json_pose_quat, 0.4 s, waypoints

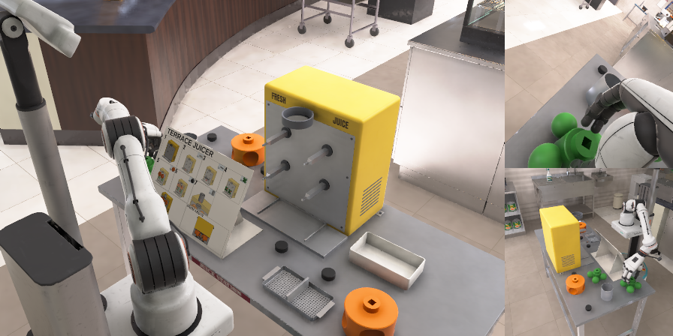R 494 691 96, 0 -1 -100, 99 11 0, 56, tips 21 28 177, 33 105 178, 9 106 178, -14 57 94, -31 56 85. Base. Camera -384 -728 1135, 59 58 -56, 69 -72 -1
{"arm": {"position": [0.494, 0.691, 0.096], "rotation": [0.003, 0.668, 0.744, -0.001], "gripper": 0.056, "thumb": [0.021, 0.028, 0.177], "index": [0.033, 0.105, 0.178], "middle": [0.009, 0.106, 0.178], "ring": [-0.014, 0.057, 0.094], "little": [-0.031, 0.056, 0.085]}, "base": [0.000, 0.000, 0.000]}

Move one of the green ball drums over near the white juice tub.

{"arm": {"gripper": 0.041, "thumb": [0.022, 0.037, 0.177], "index": [0.033, 0.099, 0.178], "middle": [0.009, 0.097, 0.178], "little": [-0.030, 0.056, 0.084]}}
